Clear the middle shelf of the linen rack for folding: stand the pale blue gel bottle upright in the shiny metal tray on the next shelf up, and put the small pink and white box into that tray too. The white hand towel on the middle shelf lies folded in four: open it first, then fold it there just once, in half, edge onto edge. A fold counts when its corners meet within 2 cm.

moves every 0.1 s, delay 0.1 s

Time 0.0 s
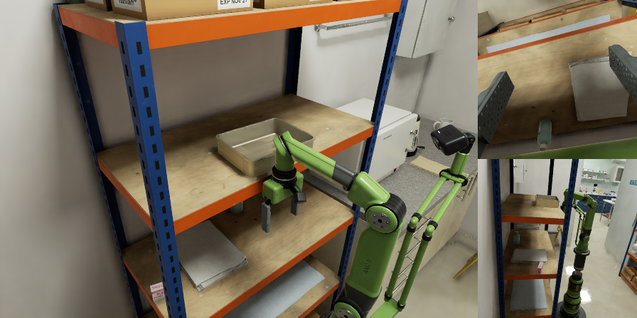C530 R529658431500600500422500437104

hold
R505504499497507505500
R513510498493517511500
R515518500489527517500
R510525505486535520500
R502529515484538520500
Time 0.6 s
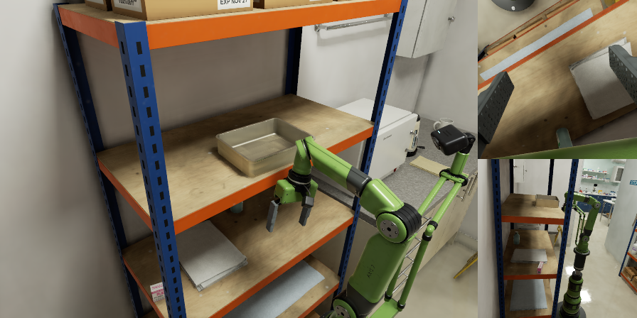C530 R533664431480597491410478464104

R495531524482539520500
R490531534480538519500
R487529544480538519500
R484526551480536519500
R482524557480535519500
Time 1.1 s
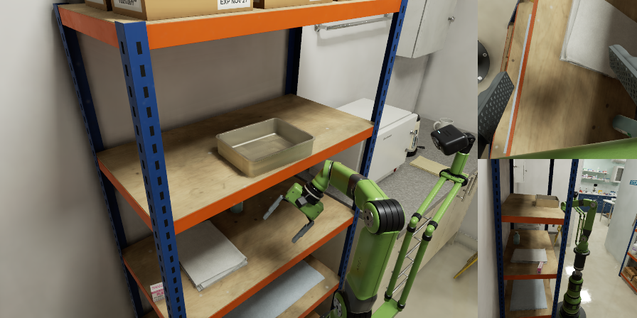C530 R529680448437577489427446542104

R482523561481533518500
R482522563481531517500
R482521564482530516500
R483521564482529515500
R483521565482529515500
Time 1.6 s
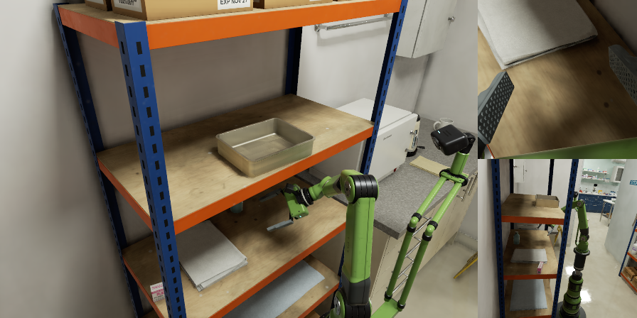C530 R520694485414550513490459591104

R483521566483529515500
R482521564484528515500
R482520562485527514500
R483517554487524512500
R485513543490519510500
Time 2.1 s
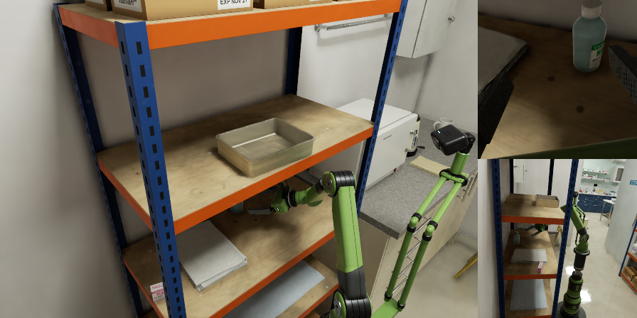C530 R512705518418536544544493589104

R489508527494512506500
R493503511
hold
R497499500
hold
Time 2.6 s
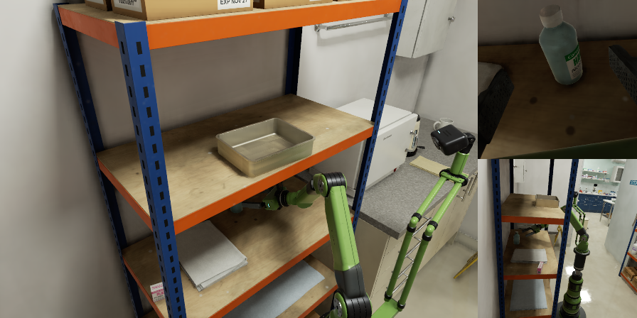C530 R509707526421535551554500584104

R494501503
R487504507
R482506512
R479508515
R477509516
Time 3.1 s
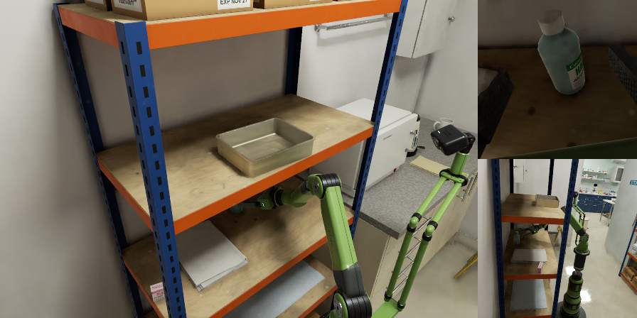C530 R502709530421535550553500585104

R476509516500500501500
R476509516
R477509515
R480507513
R485506511
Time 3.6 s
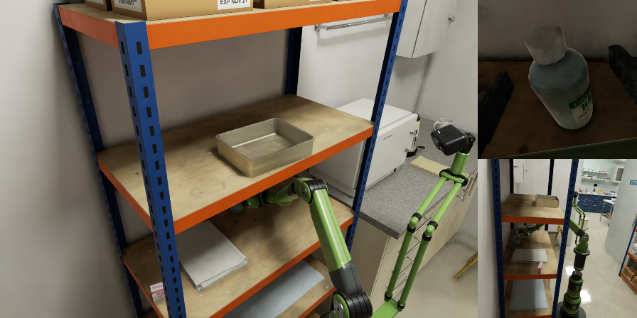C530 R490714539420534550553500585104

R490504507
hold
hold
R500500500500500500460
R500500500500500500460
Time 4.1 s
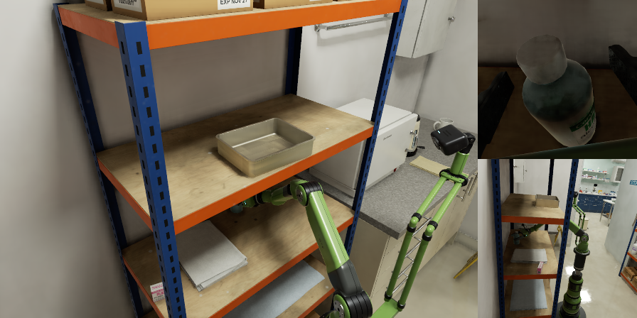C530 R487715541420534550553500585104

R500500500500500500460
R500500500500500500460
R500500500500500500465
hold
hold
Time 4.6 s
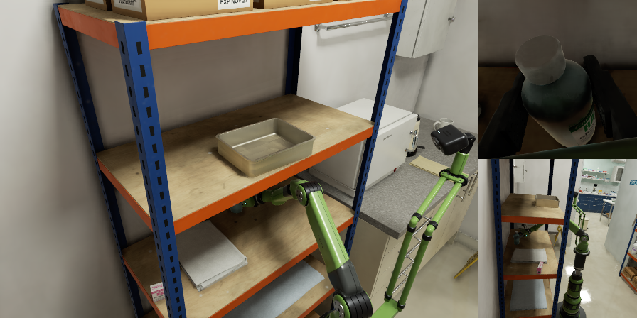C530 R487715541420534550553500585053

hold
R500500500500500500492
R503494498
R508485495
R518480491498501501500
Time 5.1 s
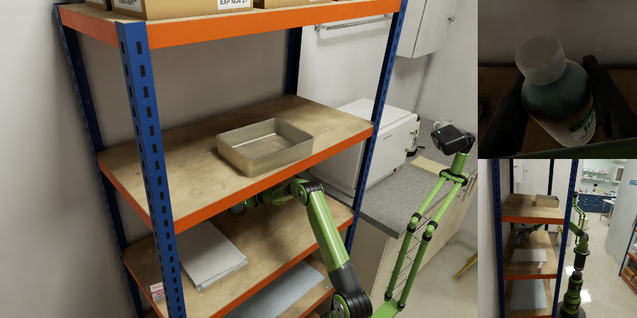C530 R489713540420534550553500584052

R529481485496501501500
R538484478494502502500
R545487473492504502500
R547488469491504502500
R546487466492504502500
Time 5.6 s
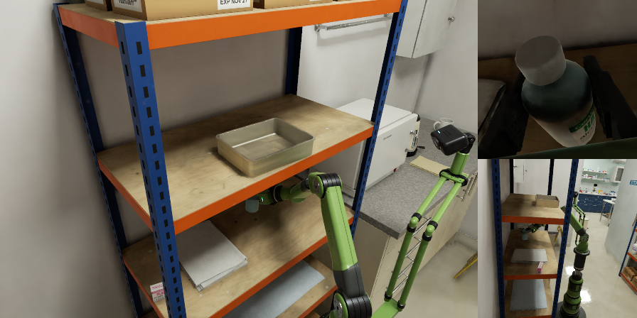C530 R510704527422537550558512581052

R544485464493505502500
R543482462494505502500
R541479461496505502500
R538478461497506500500
R535476460498506499500
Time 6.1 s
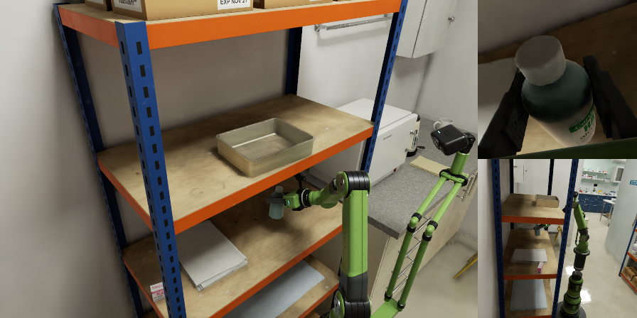C530 R532694506426540555565521573052

R534473460500506498500
R531471460502506497500
R528468460503507496500
R523465460504507495500
R519462460505507494500
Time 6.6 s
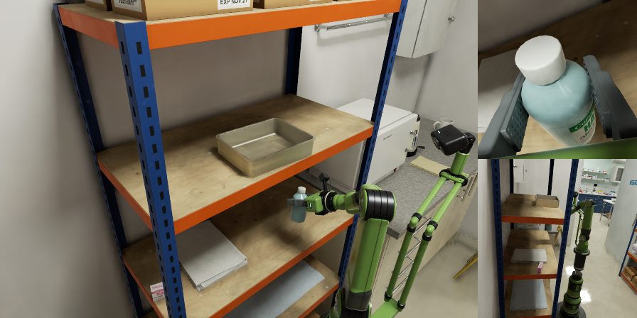C530 R548678484436542565575514564052

R513459461506506494500
R506458463506506495500
R500455464505505497500
R496453465505504498500
R493451467505502498500
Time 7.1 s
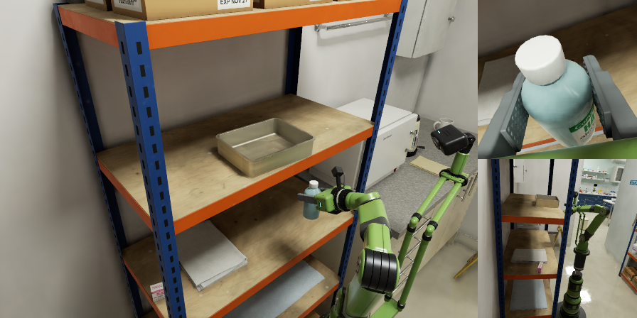C530 R551655464447539575582502557052

R490449469504501498500
R489447472503500499500
R487445475503498501500
R485443479502496502500
R483442483502495501500
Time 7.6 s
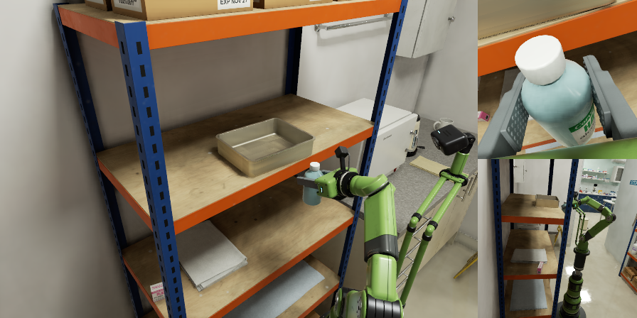C530 R545627449446536576581498558052

R482442488501493501500
R480442492501491502500
R478446498501491502500
R474450503501490502500
R474459508501491501500
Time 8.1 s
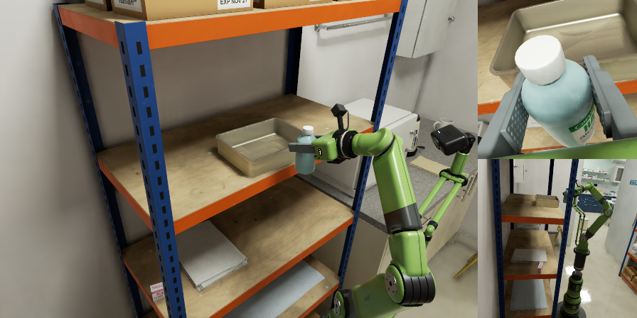C530 R534597447435535567572499570052

R477472511500493501500
R483483509500495501500
R492493504
hold
hold
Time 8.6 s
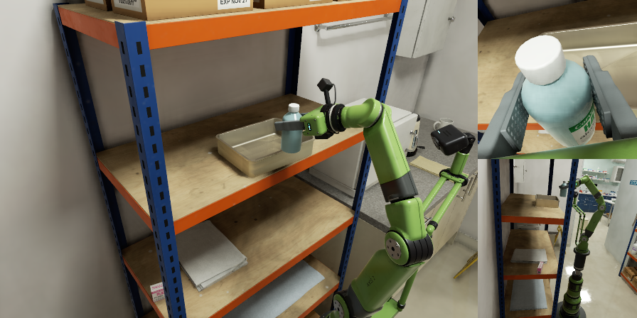C530 R527589450430534562566500575052

R499500502
R490500511
R479500520
R470500527
R466501529
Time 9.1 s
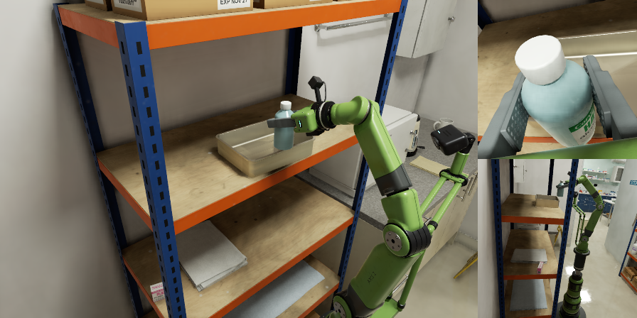C530 R521589456430534562566500575052

R467504528
R472506522
R482512515
R491517508
R497521502
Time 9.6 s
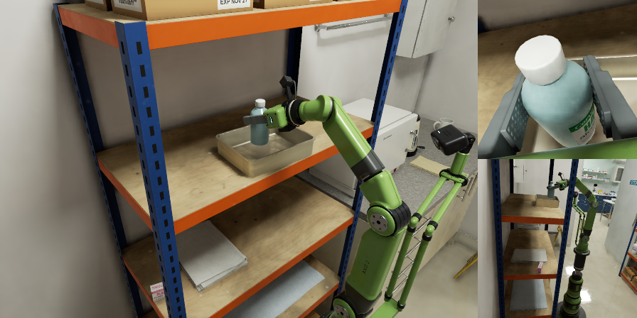C530 R506595468430534562566500575052

R500522500
R501522500
R501521500
R501518499
R501514499
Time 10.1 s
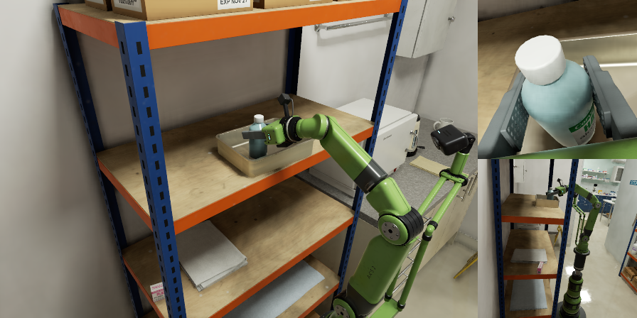C530 R506606468430534563566500575052

R500507500
hold
R500500500
hold
R500500500500500500528
hold
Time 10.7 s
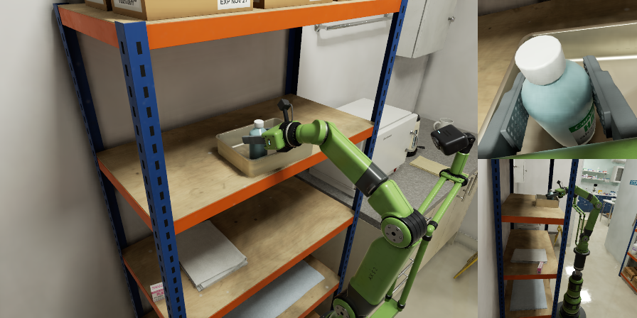C530 R506608468430534562566500575052

hold
hold
R500501500
hold
hold
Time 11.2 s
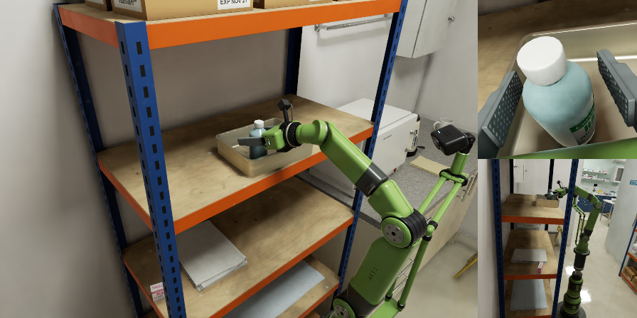C530 R506608468430534563566500575080

hold
R508495493
R517490485
R523486480
R525486477
R522488471501498499500
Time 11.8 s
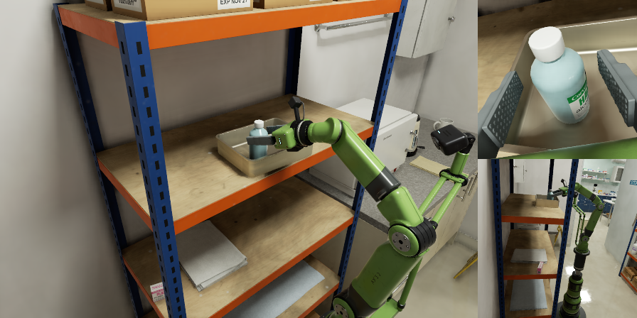C530 R515603460430534563566500575080

R516491465503495498500
R505499457506489497500
R494506448509484496500
R486516443511479495500
R482524441511476494500
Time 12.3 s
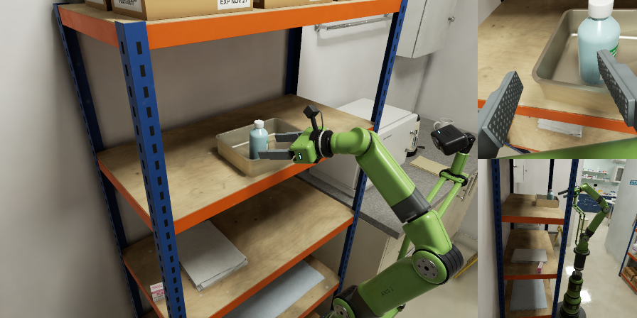C530 R516604435419531549547485587080

R479532445510475493500
R477538449508475493500
R475545454506476492500
R474549459505477491500
R472553465505479490500
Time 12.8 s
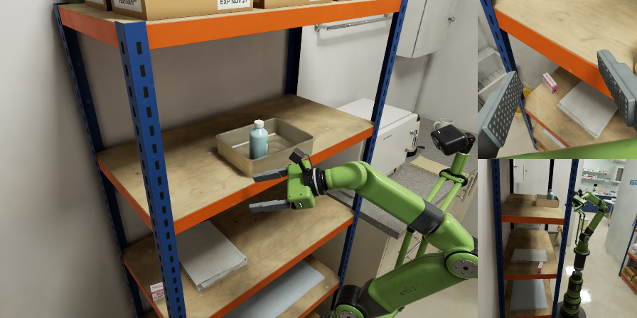C530 R505623412409537518507469595080

R471554471505482490500
R470557477505485489500
R471556484505488489500
R470557493505490490500
R469556500505492490500
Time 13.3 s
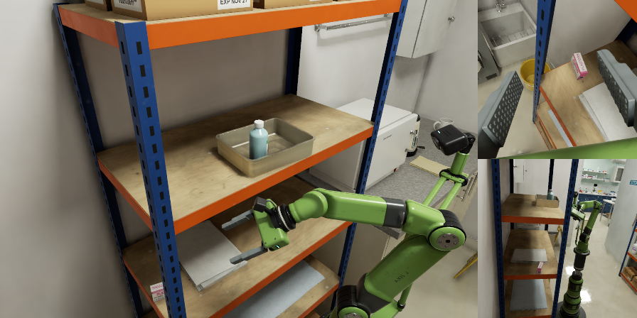C530 R488655399416555496471462588080

R469555509504495490500
R469554515502498491500
R470552522498501492500
R471551527494504492500
R471548530489507494500
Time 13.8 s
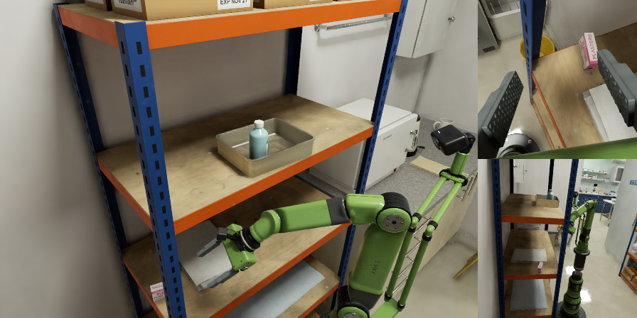C530 R473681406426567494462466586080

R471546532485509496500
R471542535483511498500
R471537535483512501500
R475531532486511503500
R481524526490508503500
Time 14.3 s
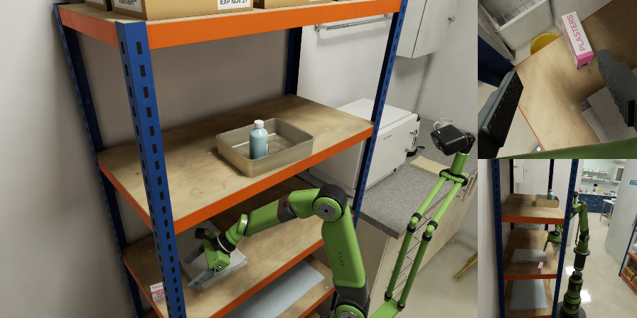C530 R457706425426566487478496598080

R490513515494505502500
R497504506
hold
hold
R492507499500498500500
R484514497500496500500
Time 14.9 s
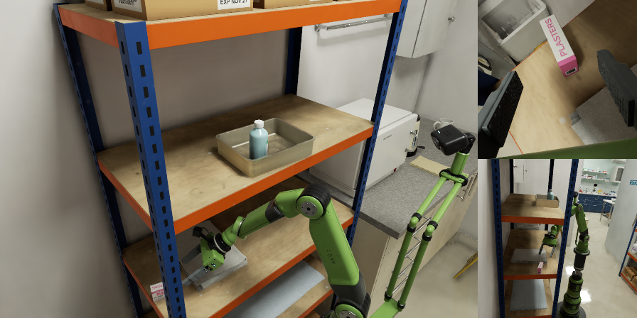C530 R454709428425564486482501598080

R479518496501495500500
R476520496501494500500
R475521496500494500500
R477521496500494500500
R481517496500495501500
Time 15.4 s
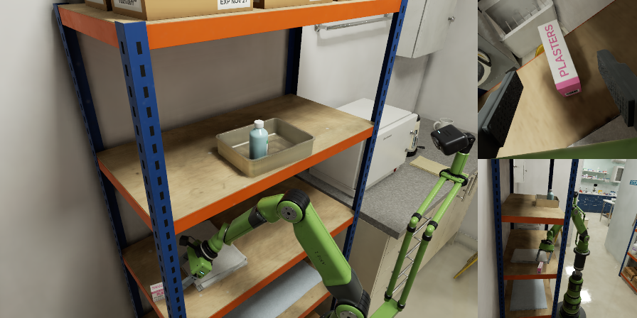C530 R443718427426565480473500596080

R486513497500496501500
R492507499
R497502500
hold
hold
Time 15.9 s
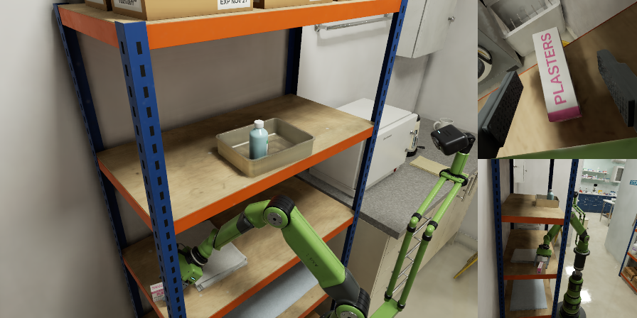C530 R436724425427564475468500595080

R500500500500500500460
R500500500500500500460
R500500500500500500460
hold
R500500500500500500460
R500500500500500500460
R500500500500500500473
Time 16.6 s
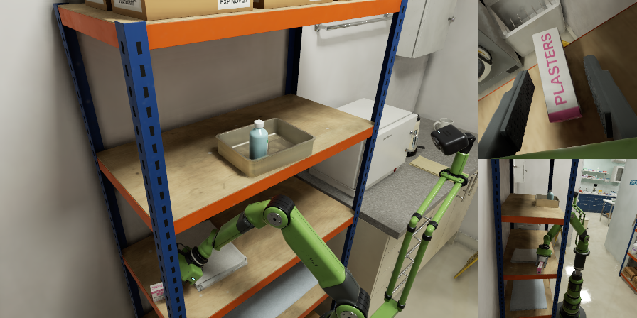C530 R436724425427564475468500595039

hold
hold
hold
R500500500500500500493
R500500500500500500504
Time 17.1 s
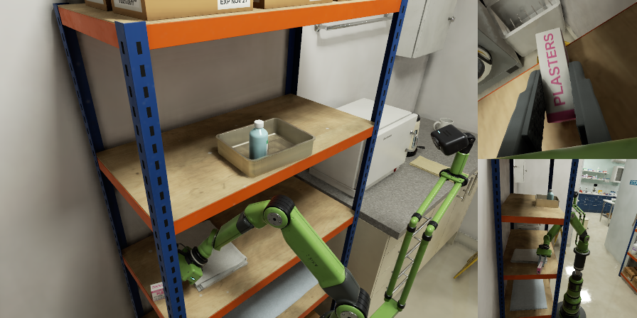C530 R436724425427564475468500595025

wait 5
R506490497500503500500
R514481493500506499500
R525477489499504499500
R537477486498499500500
R547477485498495500500
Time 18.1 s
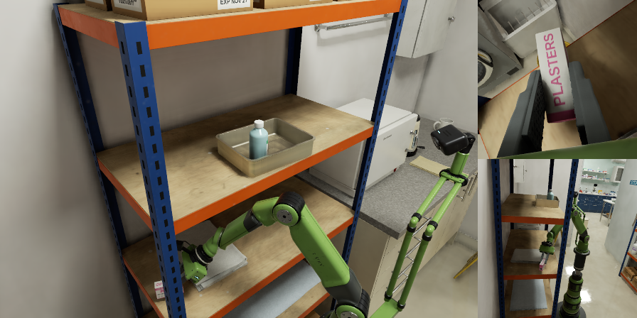C530 R444716422426564479473501596025

R553476485498492501500
R555473486498490502500
R554470486499489503500
R553466487499490503500
R550463489499492503500
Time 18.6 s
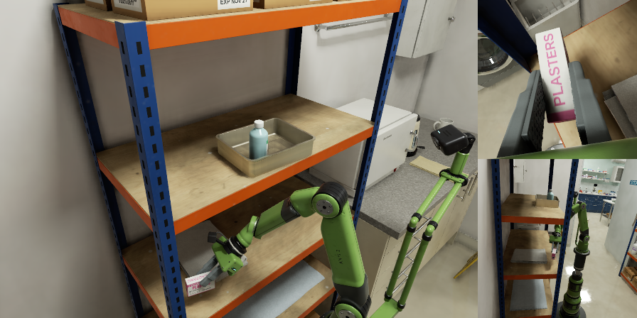C530 R473701414428561466458501591025

R547460491500494503500
R544457493500496502500
R541455496501499501500
R539452499501502499500
R536450502501506498500
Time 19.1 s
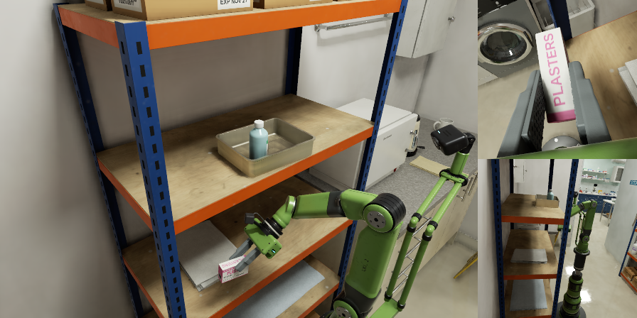C530 R495681411428558462453499588025

R532448505501510497500
R528446508502514496500
R526444511502517496500
R524444513501519497500
R523442514501521498500
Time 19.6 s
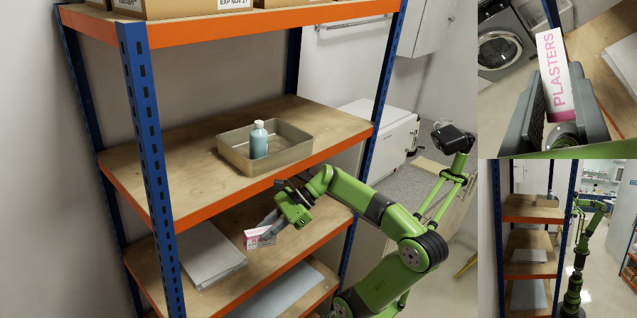C530 R513650414424563483476498597025

R521441516502523499500
R521441519502525500500
R521442523502527501500
R522443527503528501500
R522446533504528502500
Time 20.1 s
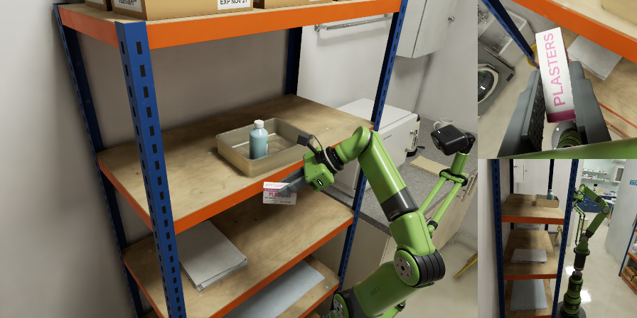C530 R525619424426564520521494598025

R522451540504528503500
R519457549503526504500
R515464554503523504500
R509475559502518504500
R502484563500514504500
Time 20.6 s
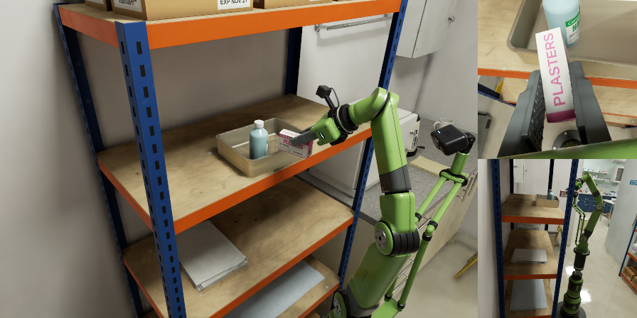C530 R535596447440558554562492578025

R493494564499511503500
R485502561498507503500
R480510555497504502500
R479515546497503501500
R482519532496502499500
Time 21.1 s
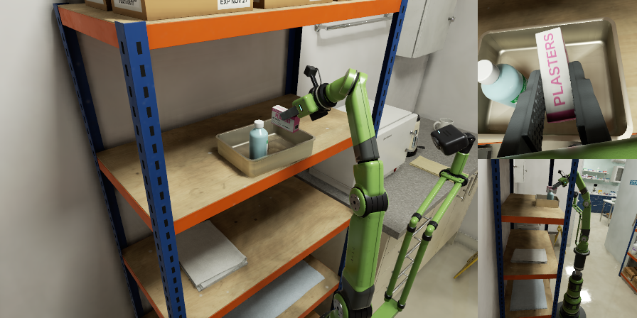C530 R529596479445559560573498569025

R488522519496501498500
R494524509496500498500
R498524503497500498500
R500524501
R500523500
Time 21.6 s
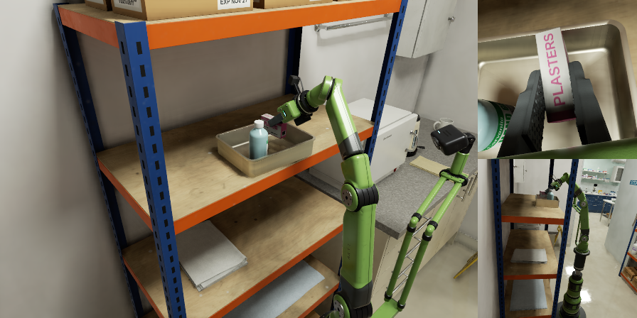C530 R524607486448564557573500568025

R501519499
R501515499
R500508500
R500503500
hold
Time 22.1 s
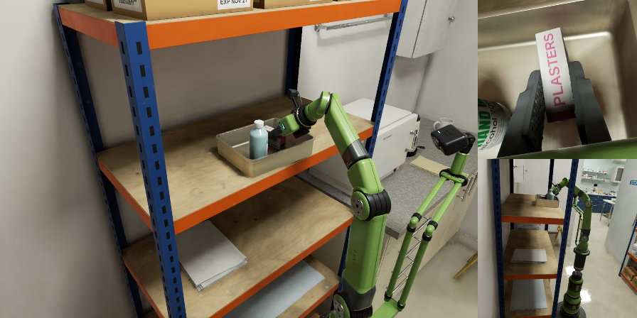C530 R524617486448564556574500568025

hold
R500500500500500500520
hold
hold
hold
hold
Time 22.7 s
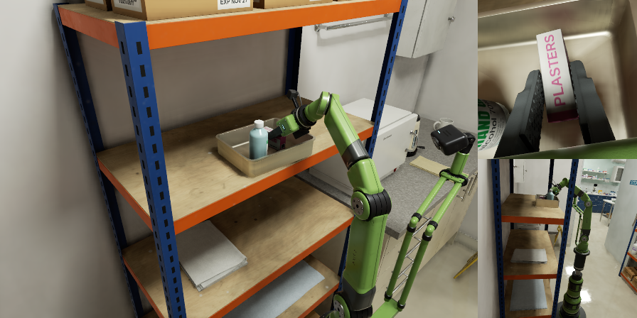C530 R524617486448564556574500568039

hold
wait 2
R507491493
R514481486
R519476480
R521476476501501500540
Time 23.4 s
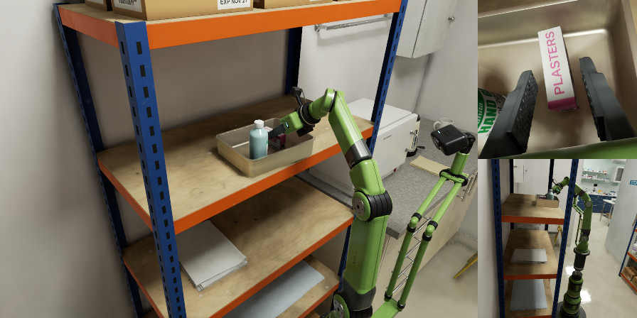C530 R528612482448564557574500568045

R522476468504501501540
R518480461507500503540
R506487454509497505540
R493493448509494507537
R480499444509489510500
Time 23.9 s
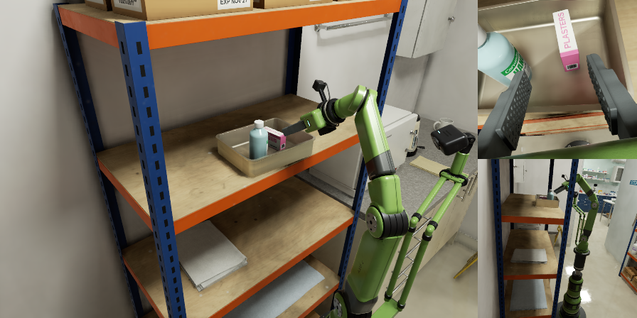C530 R536602464445556562573497568066

R472505444507485512500
R467510444505482513500
R465513444503480514500
R464518446500478515500
R464524448497477515500
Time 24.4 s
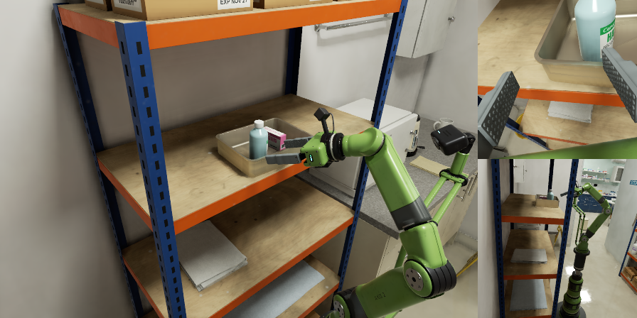C530 R520606431416531545548502587090

R466530451494478514500
R468535454492479512500
R469541460489482510500
R471544467487486506500
R472549474485490502500
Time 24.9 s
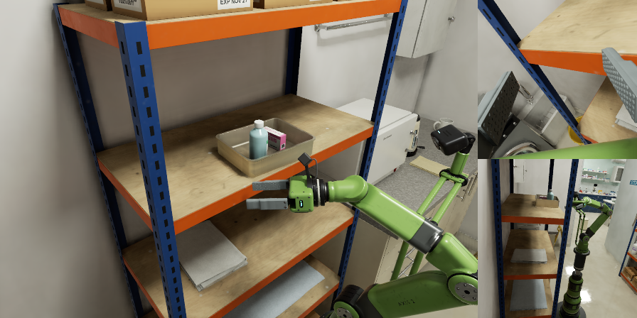C530 R502624408401512509512523597090

R473554482485494498500
R473557493486498494500
R474557503487502491500
R475558513488507489500
R476556522491509487500
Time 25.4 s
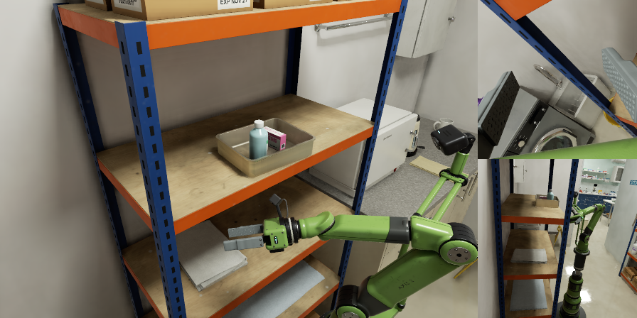C530 R488653404402521501511547588090

R478553530494511487500
R479549537496512488500
R481547543498512488500
R483543547501510489500
R485540548504508489500
